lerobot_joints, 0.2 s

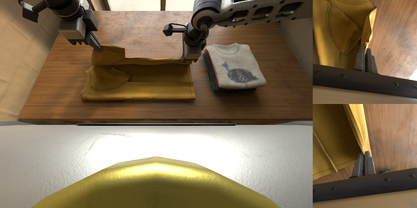R joints 95 35 -109 111 -106 71 -11, 443 -118 862, 24 0 -97, 97 0 24, 3. L joints 100 55 -98 118 85 -82 -27, 425 208 942, 19 0 -98, 98 0 19, 4. Torso joints 377. Base. Head 0 69. Camera 96 0 1224, 36 0 -93, 0 -100 0
{"right_j1.pos": 95.2, "right_j2.pos": 35.4, "right_j3.pos": -109.0, "right_j4.pos": 111.0, "right_j5.pos": -106.0, "right_j6.pos": 70.5, "right_j7.pos": -10.5, "right_grip.pos": 3, "left_j1.pos": 99.9, "left_j2.pos": 55.0, "left_j3.pos": -98.4, "left_j4.pos": 118.1, "left_j5.pos": 85.0, "left_j6.pos": -82.0, "left_j7.pos": -26.5, "left_grip.pos": 3, "t1.pos": 376.9, "forward.pos": 0.0, "left.pos": 0.0, "turn_left.pos": 0.0, "pan.pos": 0.0, "tilt.pos": 68.8}

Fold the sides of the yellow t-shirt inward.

{"right_j1.pos": 95.2, "right_j2.pos": 36.4, "right_j3.pos": -110.2, "right_j4.pos": 116.2, "right_j5.pos": -112.8, "right_j6.pos": 70.5, "right_j7.pos": -4.4, "right_grip.pos": 1, "left_j1.pos": 100.6, "left_j2.pos": 57.1, "left_j3.pos": -100.9, "left_j4.pos": 123.9, "left_j5.pos": 82.0, "left_j6.pos": -80.2, "left_j7.pos": -22.5, "left_grip.pos": 2, "t1.pos": 376.1, "forward.pos": 0.1, "left.pos": 0.0, "turn_left.pos": 0.0, "pan.pos": 0.0, "tilt.pos": 68.8}
